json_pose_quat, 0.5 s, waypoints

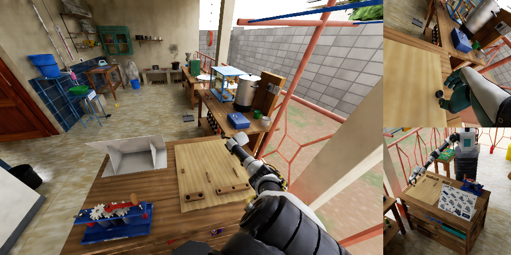R 373 -731 859, 0 0 -100, 50 -87 0, 35, tips 15 22 124, 21 71 125, 4 72 125, -12 72 122, -28 74 109. Base. Head -40 36. Camera 59 -64 1547, 62 -52 -59, -64 -76 0
{"arm": {"position": [0.373, -0.731, 0.859], "rotation": [0.000, -0.966, -0.259, -0.002], "gripper": 0.035, "thumb": [0.015, 0.022, 0.124], "index": [0.021, 0.071, 0.125], "middle": [0.004, 0.072, 0.125], "ring": [-0.012, 0.072, 0.122], "little": [-0.028, 0.074, 0.109]}, "base": [0.000, 0.000, 0.000], "head": [-0.700, 0.620]}

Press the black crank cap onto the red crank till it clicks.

{"arm": {"position": [0.375, -0.732, 0.836], "thumb": [0.015, 0.021, 0.124], "index": [0.021, 0.072, 0.125], "ring": [-0.013, 0.071, 0.122]}}
